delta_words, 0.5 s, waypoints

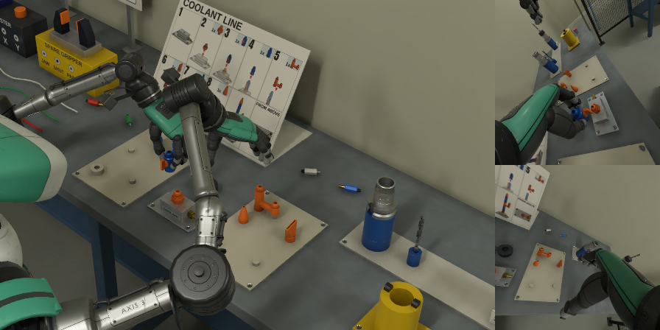R 1 972 1247, 0 100 0, 86 0 50, 96, tips 15 -12 123, 21 106 124, 4 106 125, -13 107 122, -28 104 102. L -138 1119 1437, 0 100 0, -86 0 51, 16, tips 16 -31 124, 24 -62 125, 6 -61 125, -10 -43 56, -22 -41 51. Camera 1249, 2 62 79, 100 -3 0

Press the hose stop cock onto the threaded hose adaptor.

R right 0 tipaway 0 L right 18 down 26 near 30 tipaway 0 close 15t504474490i497516494m499511495r500500500l501501500
